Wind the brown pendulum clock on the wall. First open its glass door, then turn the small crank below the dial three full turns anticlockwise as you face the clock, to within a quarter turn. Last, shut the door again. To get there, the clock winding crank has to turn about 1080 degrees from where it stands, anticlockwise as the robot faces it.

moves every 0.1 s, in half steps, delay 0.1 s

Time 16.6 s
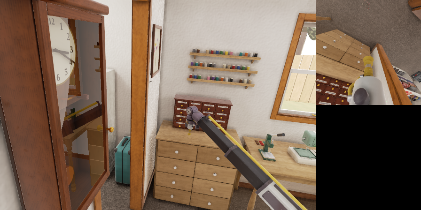C520 R569676578502600496414500449040e583634555

hold
R496496491503496501500
R489490478503490503500
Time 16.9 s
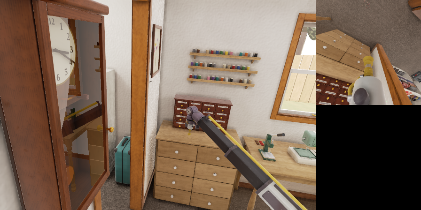C520 R569676578502600497414500449040e583634555

R483480462507484506500
R477470447512478508500
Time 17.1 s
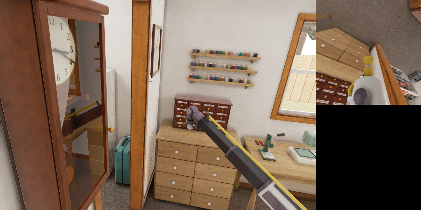C520 R568674575500600498417499445040e583634553

R471462432514472509500
R466460425515470511500
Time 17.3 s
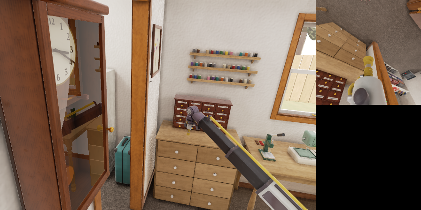C520 R564671569497600503422500438040e582631546

R463460422517468510500
R465458422519468510500
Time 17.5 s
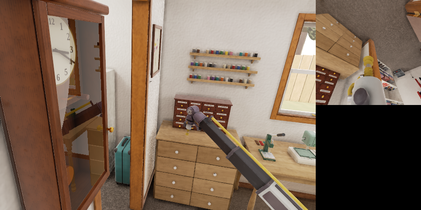C520 R560666561492599508429501429040e581628536

R464458420519468510500
R466456421517468510500
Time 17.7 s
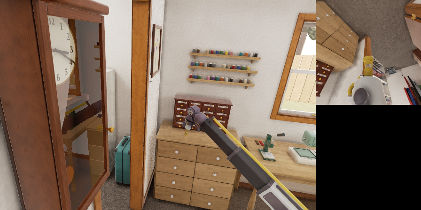C520 R555661552488598515439504421040e580625526

R466456421519468510500
R466456421519468510500
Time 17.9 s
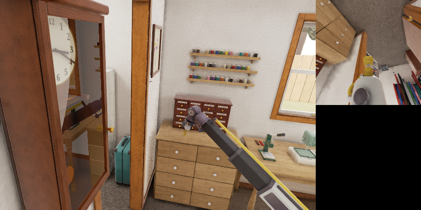C520 R551656543482597519448507415040e579622516

R466458419521468509500
R466458421521468509500
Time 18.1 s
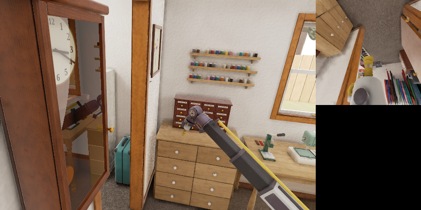C520 R547651535476594524458512410040e579619507

R466456419521468509500
R465456417521468509500
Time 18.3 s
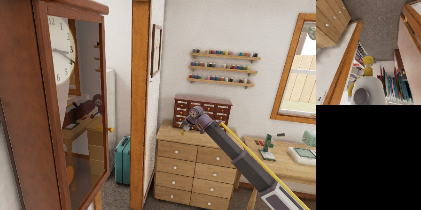C520 R543646526471591528469518407040e578616497

R465456417523468508500
R466458419523470508500
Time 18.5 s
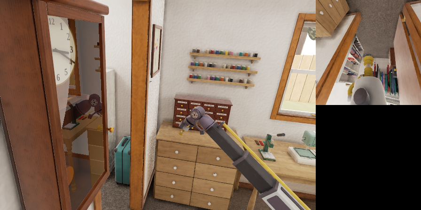C520 R539641517464588531479525406040e578614488

R466456419523470508500
R466456419523470508500
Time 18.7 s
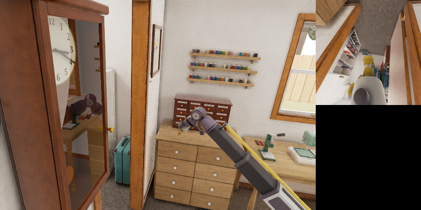C520 R534636507458584534489533406040e577611479

R465456417525470509500
R466456419525472509500
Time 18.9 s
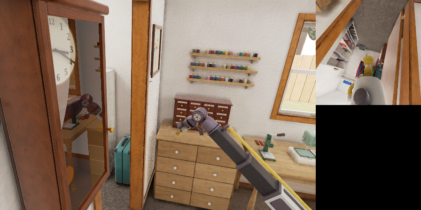C520 R530631498452580537498541409040e577609470

R466456419525472509500
R463454418525472509500
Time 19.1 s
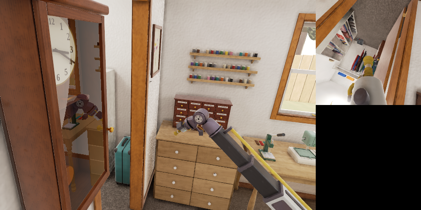C520 R526626489445574539506550413040e576608462

R464456415525474509500
R462458416527474509500
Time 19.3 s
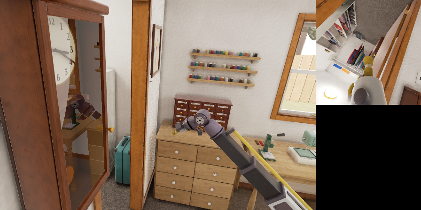C520 R522621479439569540513558419040e576606454

R466458419527474509500
R463456418528474510500
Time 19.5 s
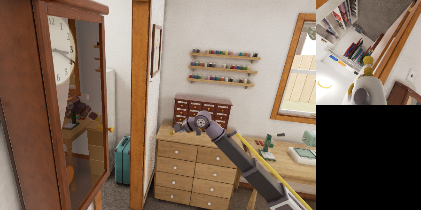C520 R518616470433563540518566427040e575604446

R462456416528476510500
R461454412530476510500
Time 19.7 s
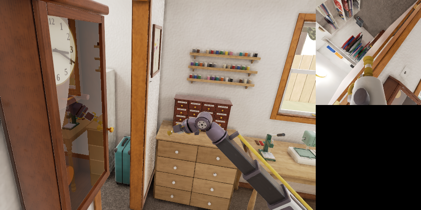C520 R514611461427556540522574436040e574603438

R462454414530478512500
R462454416529478512500
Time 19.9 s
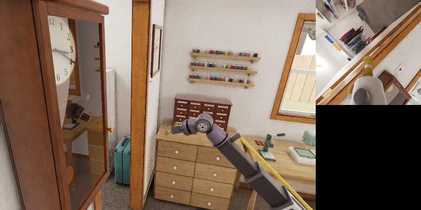C520 R510606451422549540524581447040e572601430

R460454415530478512500
R459454413530480512500
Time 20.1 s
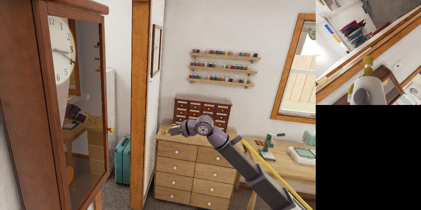C520 R506601441417541538525588458040e570600423

R457452414531480513500
R456450412531480513500
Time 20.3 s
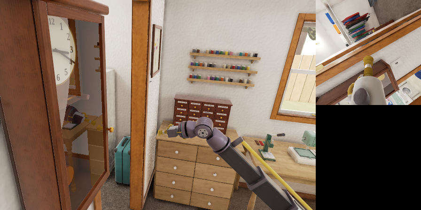C520 R501596431413533536523593471040e568599416

R457452414531482513500
R455450413532484515500
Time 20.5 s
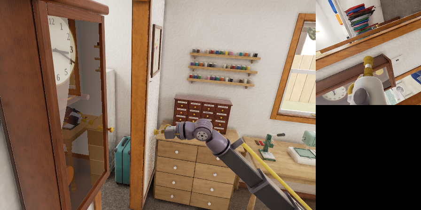C520 R497591421409525533521596483040e565597409

R455450413532484515500
R455450413532484515500
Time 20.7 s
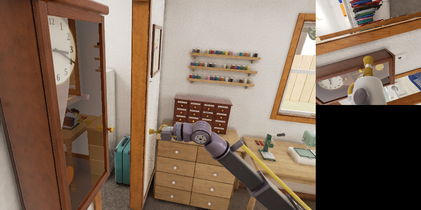C520 R492586412406516531516599496040e562596402

R454452411530486516500
R453454413523490515500
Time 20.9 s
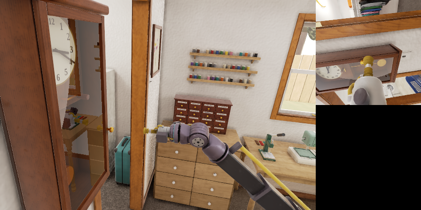C520 R488580401404508527510599509040e558594395

R455456419514494509500
R461460429
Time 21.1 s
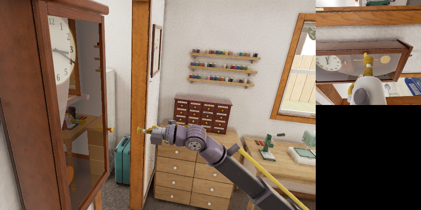C520 R482576392403501524505598516040e554593388

R470470445
R478480461
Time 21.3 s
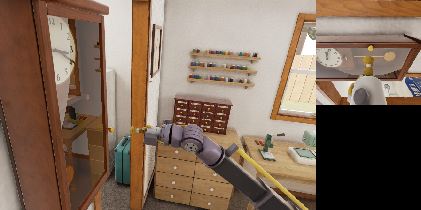C520 R478572385403500524504598518040e549589382

R487488479
hold
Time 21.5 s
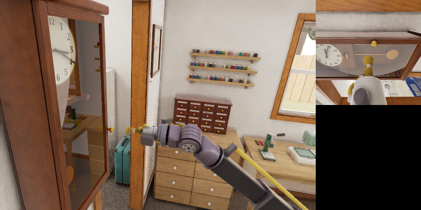C520 R476570381403500524504598518040e547587378

hold
hold
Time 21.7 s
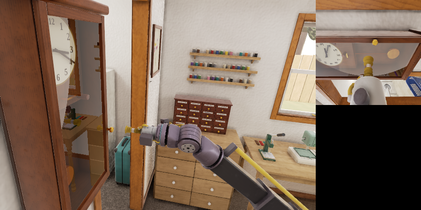C520 R476569381403500524504598518040e546586377

hold
R478496494501500502460
R454494488
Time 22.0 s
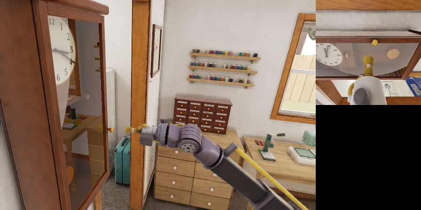C520 R476569381403500524504598518040e546586377

R435492487
R431490493
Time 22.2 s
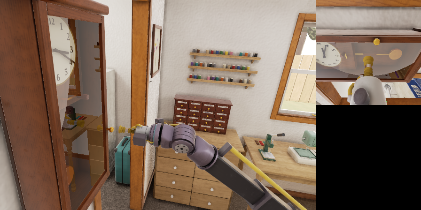C520 R470569379403499524504598518000e542586376

R440494500
R452498504
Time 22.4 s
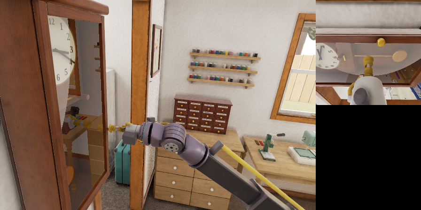C520 R462568379403499524504598518000e534585375

R470498505
R478498504
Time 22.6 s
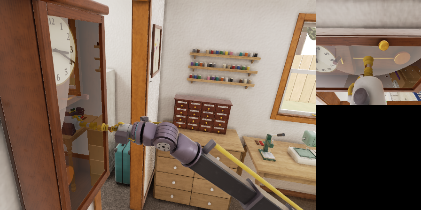C520 R458568379403499524504598518000e529584375

R486500503
R490500502
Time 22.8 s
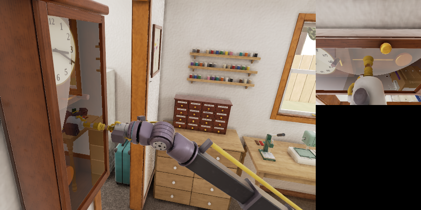C520 R456568380403499524504598518000e527584376

hold
hold
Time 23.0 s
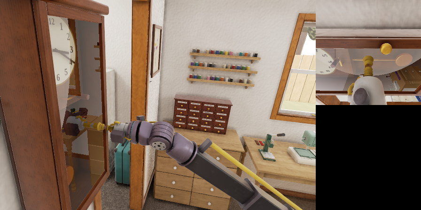C520 R456568380403499523504598518000e526584376

R500500500500502500500
R510500498500508500500
R522500496500514500500
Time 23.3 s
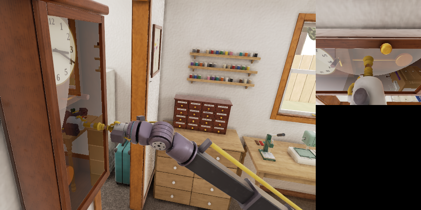C520 R456568380403499524504598518000e526584376

R534500493500520500500
R549502487501526497500
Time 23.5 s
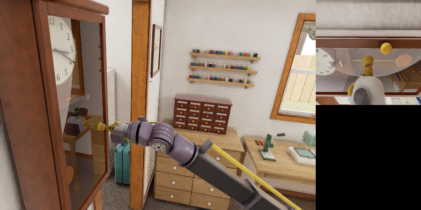C520 R456568380404499528505598518000e527584373

R555502482501532497500
R555502476500536500500
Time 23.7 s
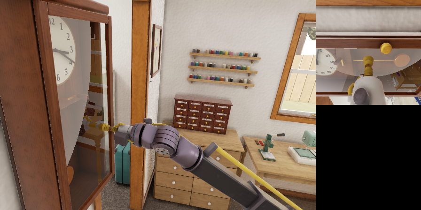C520 R461568379407500537507598517000e530584369

R557502471500538500500
R558502466500538500500
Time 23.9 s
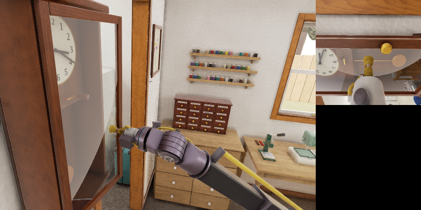C520 R467568377413500549509598517000e533584361

R555502461500540500500
R551502456500540500500
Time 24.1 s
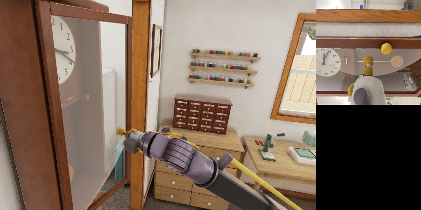C520 R472568374420500560511598515000e535584353

R550502452500538500500
R546502447500538500500
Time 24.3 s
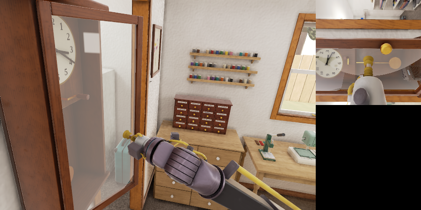C520 R478568371430500572513598513000e536584344

R543500444500540500500
R537502440500538500500
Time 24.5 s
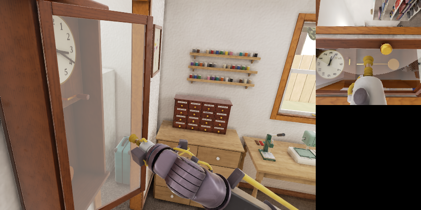C520 R483568366441500581515598511000e536584335

R533502435500538500500
R528502431500540500500
